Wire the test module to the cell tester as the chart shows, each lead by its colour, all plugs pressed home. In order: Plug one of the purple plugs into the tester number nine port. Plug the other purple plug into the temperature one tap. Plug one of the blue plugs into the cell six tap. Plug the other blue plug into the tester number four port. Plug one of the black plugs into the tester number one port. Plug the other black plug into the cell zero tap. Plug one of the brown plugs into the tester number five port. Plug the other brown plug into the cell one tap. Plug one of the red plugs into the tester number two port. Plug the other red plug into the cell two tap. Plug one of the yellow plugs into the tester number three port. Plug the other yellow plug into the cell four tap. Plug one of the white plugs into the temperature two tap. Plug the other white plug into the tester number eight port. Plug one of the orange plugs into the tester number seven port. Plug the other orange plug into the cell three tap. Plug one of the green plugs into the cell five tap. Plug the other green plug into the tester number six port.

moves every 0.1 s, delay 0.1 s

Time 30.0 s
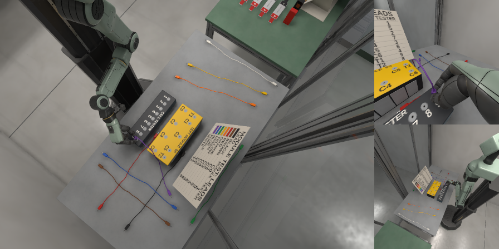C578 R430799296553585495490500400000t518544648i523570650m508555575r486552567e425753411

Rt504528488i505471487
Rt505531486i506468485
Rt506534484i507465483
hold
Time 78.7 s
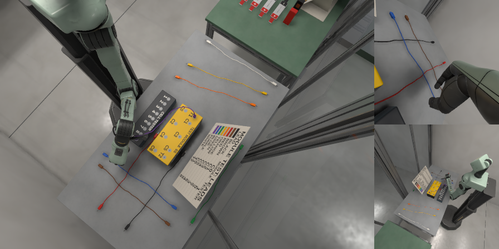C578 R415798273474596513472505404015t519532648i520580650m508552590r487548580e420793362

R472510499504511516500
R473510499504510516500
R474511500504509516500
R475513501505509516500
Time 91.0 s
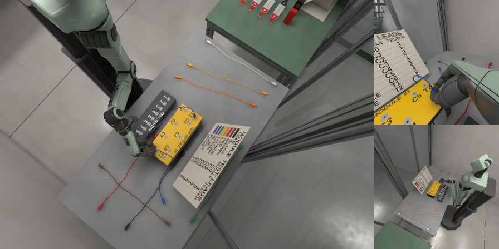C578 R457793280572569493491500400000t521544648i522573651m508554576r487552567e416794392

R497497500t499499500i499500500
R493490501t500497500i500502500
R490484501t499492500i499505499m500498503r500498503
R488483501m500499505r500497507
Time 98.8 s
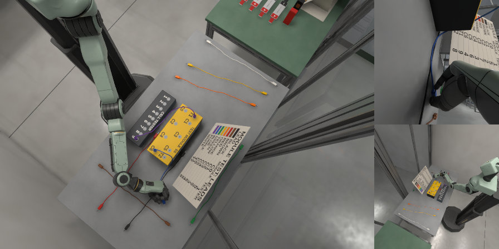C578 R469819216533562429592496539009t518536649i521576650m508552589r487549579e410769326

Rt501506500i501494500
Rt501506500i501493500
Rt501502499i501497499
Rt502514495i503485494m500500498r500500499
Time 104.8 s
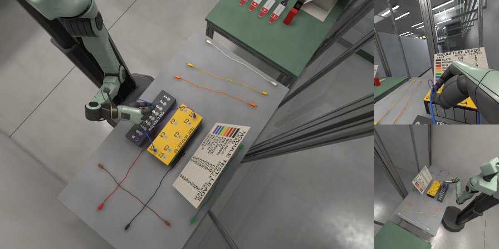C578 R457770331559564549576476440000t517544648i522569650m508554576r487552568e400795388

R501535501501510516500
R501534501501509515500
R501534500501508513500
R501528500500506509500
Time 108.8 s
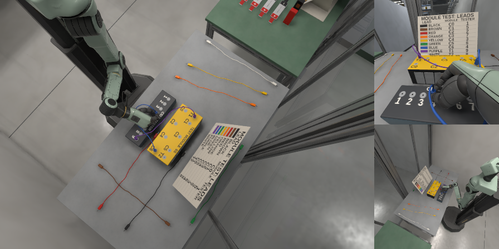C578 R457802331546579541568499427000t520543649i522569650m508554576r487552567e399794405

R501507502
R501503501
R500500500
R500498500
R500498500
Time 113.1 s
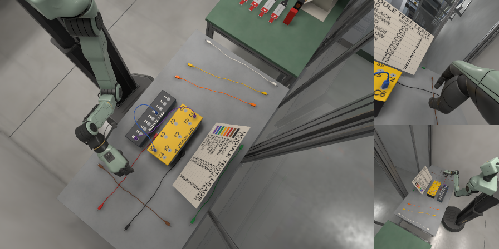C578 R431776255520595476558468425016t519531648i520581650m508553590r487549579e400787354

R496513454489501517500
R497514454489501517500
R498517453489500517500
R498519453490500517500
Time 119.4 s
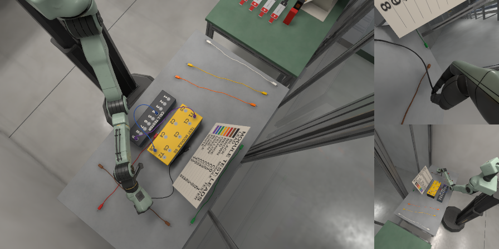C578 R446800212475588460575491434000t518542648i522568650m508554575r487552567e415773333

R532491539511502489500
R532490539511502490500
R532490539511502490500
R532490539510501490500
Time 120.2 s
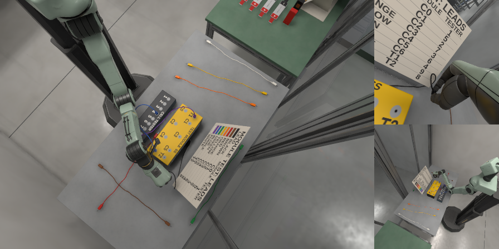C578 R475792249502599489568490427000t518542648i522568650m508554576r487552567e421779343

R533491539509500492500
R533491540509500492500
R532491540508500492500
R532491540507499493500t509534485
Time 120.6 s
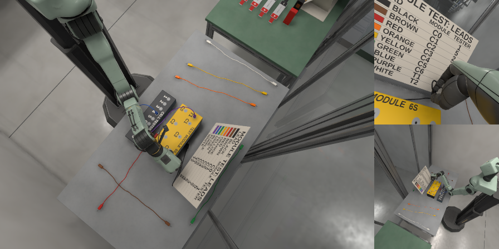C578 R489788267514599501566492425000t518542648i522568650m508554576r487552567e424782349

R532491540507499493500
R531491539507499494500
R531491539506499494500
R532492540506498494500
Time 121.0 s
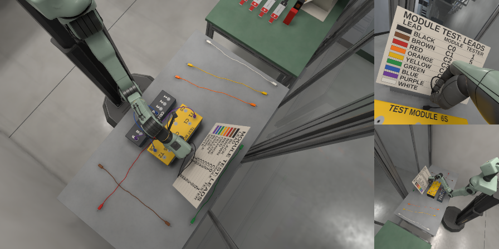C578 R505783288525596513566493425000t520542648i522568650m508554576r487552567e428784357

R532492540506498494500
R532491540506498494500
R532491539505498495500
R532491539505498495500
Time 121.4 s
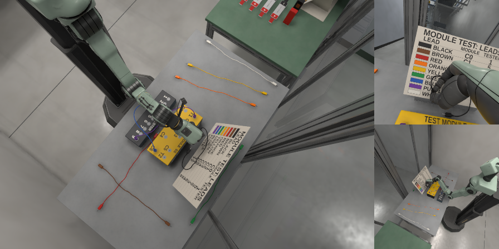C578 R518780304532593520567493426000t520542648i522568650m508554576r487552567e431784361

R532491540505498495500
R531491540504497496500
R532491540504497496500t505535484
R532491540504497496500
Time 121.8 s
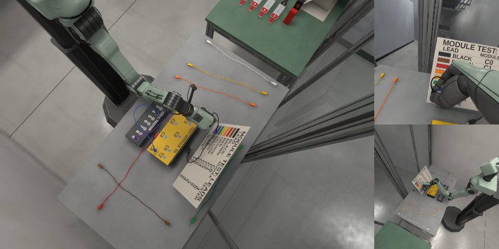C578 R534775325537588528569494428000t520542648i522568650m508554576r487552567e437784367

R532491540504497496500
R532491540504497496500
R528492535503498497500
R515495519
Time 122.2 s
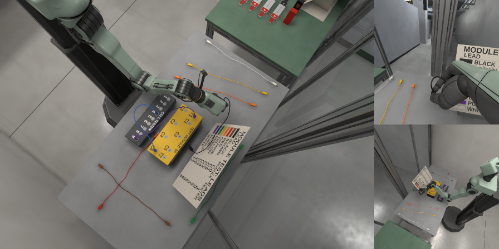C578 R549771343540585535572494431000t520542648i522568650m508554576r487552567e444782372

R504498505t506534485
R499500499t505530487i506470486
Rt504523491i504476490m500500499
Rt503516495i503484494r500501499
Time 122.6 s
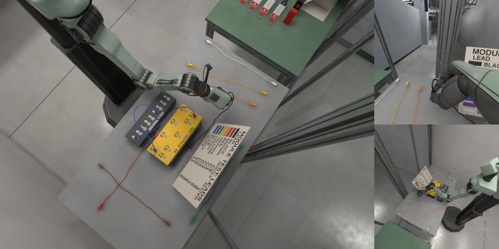C578 R551770346541584535572494431000t520542648i522568650m508554576r487552567e444782372

R501500501500499500500
R510497513501498499500r499500500
R523493529502498498500r500499501
R531491539502497498500
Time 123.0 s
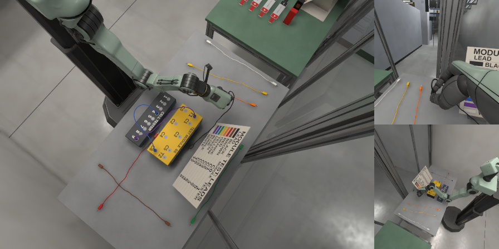C578 R553770348541584537573494432001t520541648i522568650m508554575r486553566e445782373

R533491541502497498500t501517494i502482493m500500501
R533491540502497498500t502521493i503478492
R532490540502497498500t503525491i505475490
R532490540502497498500t504528489i506471487
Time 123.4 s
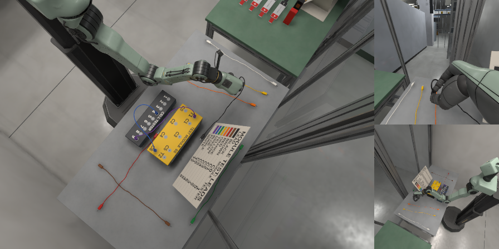C578 R569766369541581542576495436001t519541648i522568650m508554575r486552567e456777379

R532491540502497498500t504532487i506468485
R528491543502497499500t505535485i507465482
R522492545502497499500
R499496533501497498500
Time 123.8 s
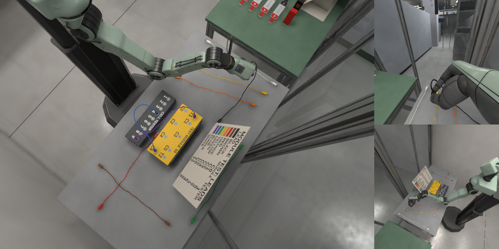C578 R582762388540579546580496440000t518542648i522567650m508554576r486552567e465771386

R470502515501497499500t506535484
R453507497501496499500
R449508485501496499500
R450510480502496500500
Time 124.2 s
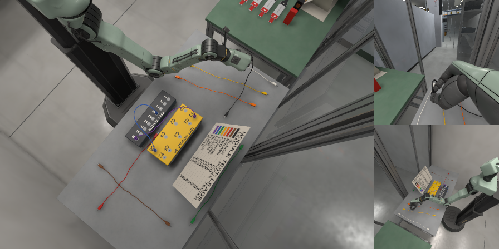C578 R571762394539578549582495443000t518542648i522568650m508554576r486552567e457777387

R451511479502496501500
R451511479501496501500
R451510479500496501500
R450510479500496502500
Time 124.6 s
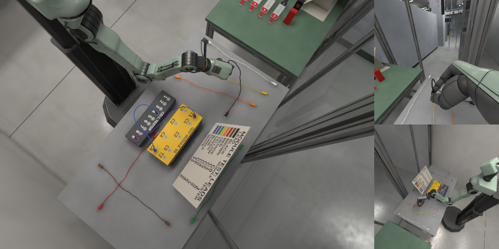C578 R547767384537577552585495447000t518542648i522568650m508554576r486552567e436787383

R450510478501496502500
R451510479501497501500
R451510479500497501500
R451510479500496502500
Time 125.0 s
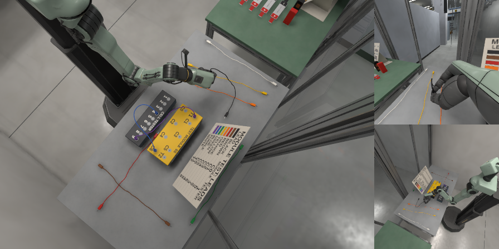C578 R528771376534577554587496451000t518542648i522568650m508554576r486552567e425791382

R451510479500496502500
R451510479500497502500
R451510480500497502500
R451511480500497502500
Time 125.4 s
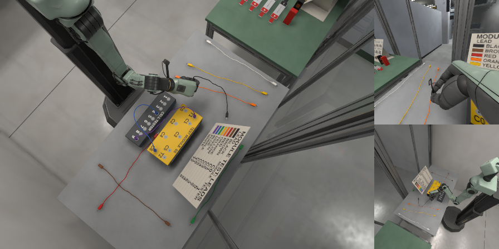C578 R504776365530578555589498455000t518542648i522568650m508554576r486552567e409794385

R451513480499497502500
R452516480499497502500
R454519481500497502500
R463524485
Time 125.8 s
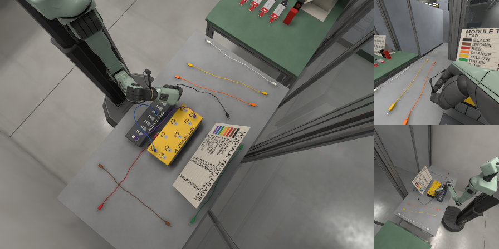C578 R483782357527578556591498458000t518542648i522568650m508554576r486552567e402795391

R476529490500498501500t508534485
R487526495
R495518498
R499510499t507534485
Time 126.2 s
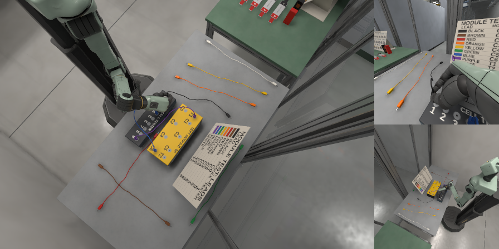C578 R473793353526578557592499460000t519542648i522568650m508554576r486552567e399795396

R499504500499500501500t506527489i505472487m500500499
Rt505520493i503479491m500500498r500501499
Rt505516495i503483494m500500499
hold
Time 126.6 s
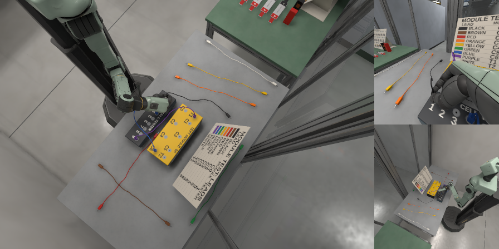C578 R473795353525579556592500460001t519541648i522568650m508554574r486552567e399795397

Rt504517495m500500501r500500501
hold
hold
hold
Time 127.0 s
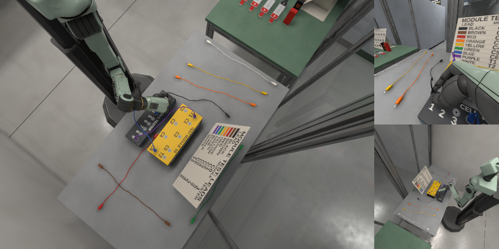C578 R473795353525579556592500460001t520541649i523568651m508554575r486552567e399795397

hold
hold
hold
hold
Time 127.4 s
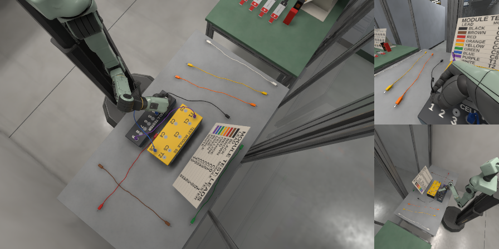C578 R473795353525579556592500460001t520541649i523568651m508554575r486552567e399795397

R502504499
R503507497499500501500
R502507498
R500505499
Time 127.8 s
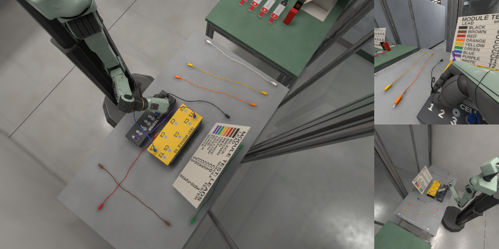C578 R474796352524579556592500460001t520541649i523568651m508554575r486552567e399795397

R500505500
R500505500
R500504500
R500504500
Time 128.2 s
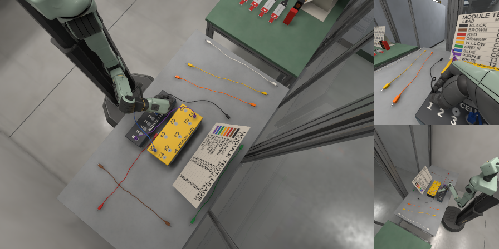C578 R474799352524580556592500460001t520541649i523568651m508554575r486552567e398795398

hold
Rt502521493i502480492r500499500
Rt502524491i503476490
Rt503528489i504473487
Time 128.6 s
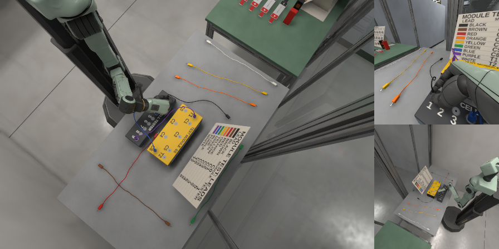C578 R474799352524580555592500460001t521541649i523568651m508554575r486552567e398795398

Rt504532487i506469485
R499505501t505535484i507466482
R498509502t505536484i506466482
R499508502
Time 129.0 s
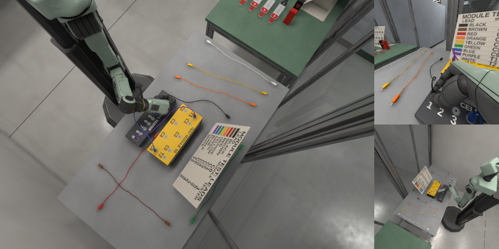C578 R474800352524580555592500460000t520541649i522567650m508554575r486552567e398795399

R499506501
hold
hold
R500508502
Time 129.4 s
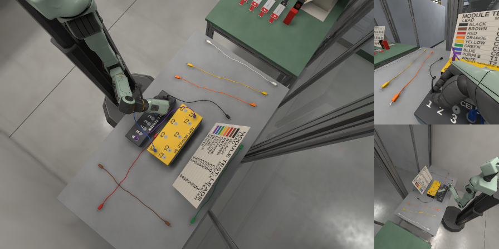C578 R474801352525580555592499460000t520542648i522568650m508554575r486552567e398794399

R500511503
R499513503
R499512502
hold
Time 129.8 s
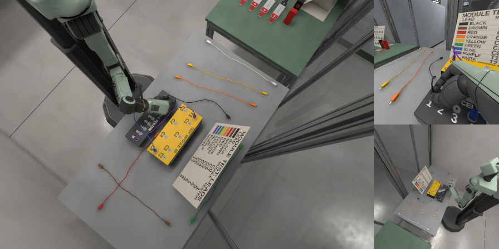C578 R474802352525579555592499460000t521542648i522568650m508554575r486552567e397794400

hold
hold
R500507502
R500503501
R500500501
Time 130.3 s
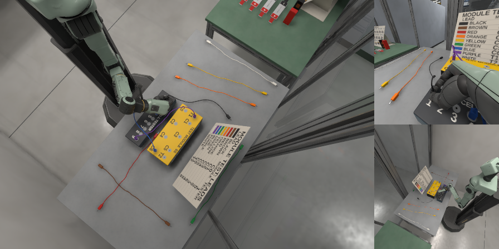C578 R473802352525579555592499460000t522543648i522569650m508554575r486552567e397794400

R500498500
R500497500
Rt503532487i506467484
Rt504533486i507466483
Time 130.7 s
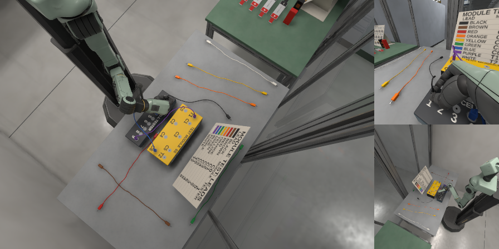C578 R474802352524580556592500460000t520543648i522569650m508554575r486552567e397795400

Rt504534485i507464482
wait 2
R500501499t502518494i503481493
R500503499t501500500i500499500
R499503500t500499500i500501500
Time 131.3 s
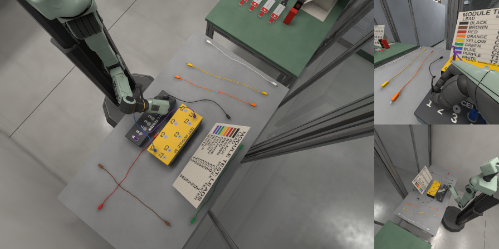C578 R474802352524580555592500460000t521542648i521569651m508554575r486552567e397794400

R500501500
R500493500t499500499i500500499
R500483500t500499500
R500480500t500496500i499504500m500500501r500500501
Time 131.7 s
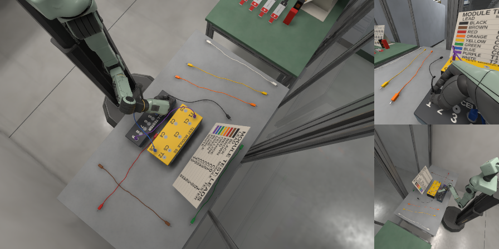C578 R474801352524580555592500460004t520540648i521571651m508554575r486552567e398795399

R499483500t500493500i499508500m500500502r500498506
R500491500t499495500i499507500m500498508r500497508
Rm500498510r500497508
Ri500501500m500499505r500499506
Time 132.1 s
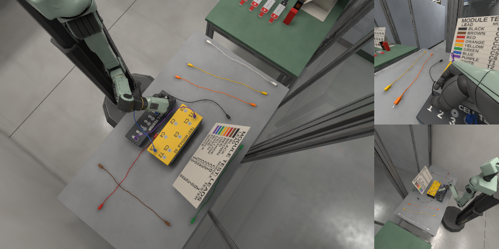C578 R474794352524580555592500460012t520534648i520578650m508553581r487549574e399795396

Rm500500503r500500504
R500498500t500499500i500501500m500499504
R501491500499499499500t500498500i500502500m500499504
R503482500497498498500m500500503r500500501
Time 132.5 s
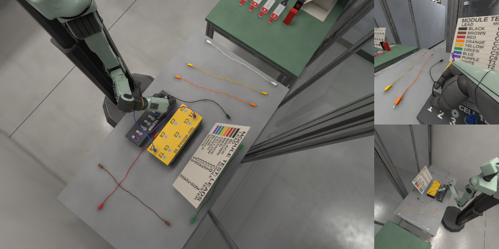C578 R474794352524580555592500460012t519534648i521579650m508552586r487548579e399795396

R507475498493496496500m500501502
R513471497489495494500
R521471496487494493500
R528475496486493493500
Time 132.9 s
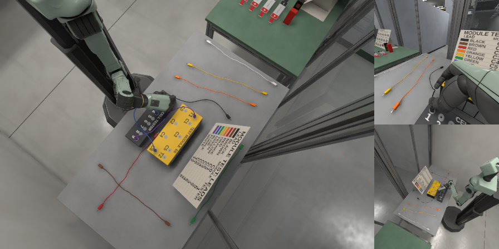C578 R477783351526584548593490465015t519532648i521580650m508552589r487548580e402795390

R532480496486493493500
R535484496486493493500
R537489495485494494500
R538493495484494494500
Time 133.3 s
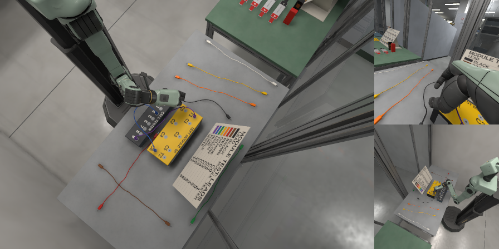C578 R491774349530590532595475480015t519532648i521580650m508552589r486548580e409793381

R539497495484494495500
R539500495484494496500
R538504496484494496500
R537506496484494496500
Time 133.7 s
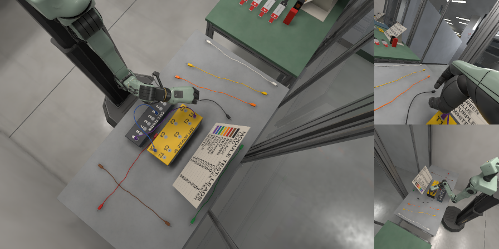C578 R509772346534593513594466497015t519532648i521580650m508552589r486548580e418792376

R537509495483494497500
R536511494483493497500
R535514495483493498500
R534516495483494499500
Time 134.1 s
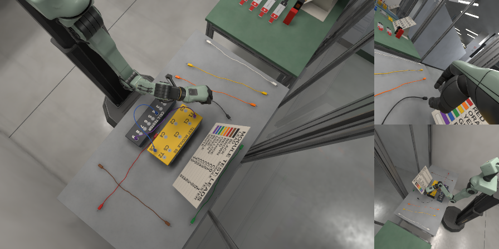C578 R525776343538592494592464516015t519532648i521580650m508552589r486548580e425790375

R532518495483494499500
R531520494483493499500
R529522494484493500500
R528524494484493500500
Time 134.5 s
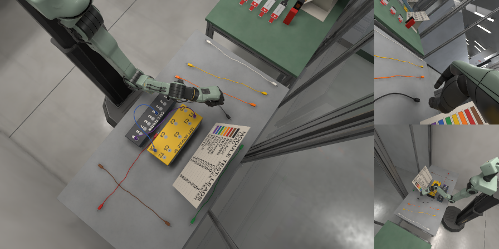C578 R542784340541587472588471537015t519532648i521580650m508552589r486548580e432788376

R526527494484493500500
R522529494484493501500
R519531494484492501500
R516533494484492502500
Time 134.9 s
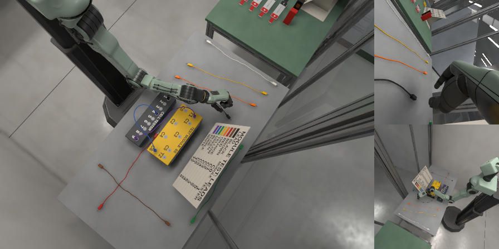C578 R554795337543579457584483552015t519532648i521580650m508552589r486548580e435787377

R512533496486493502500
R508532497489494501500
R503527498493496500500
R500519499
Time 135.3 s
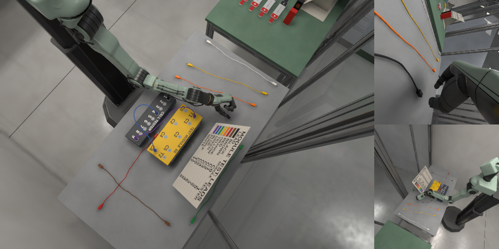C578 R559808335547571447578495562015t519532648i521580650m508552589r486548580e435787378

R499510499
R499504499
hold
R500501500
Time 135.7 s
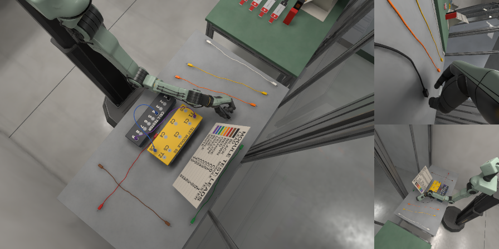C578 R559812335547570446578496563015t519532648i521580650m508552589r486548580e434788378

hold
hold
R500507500500501501500
R500515500500502501500
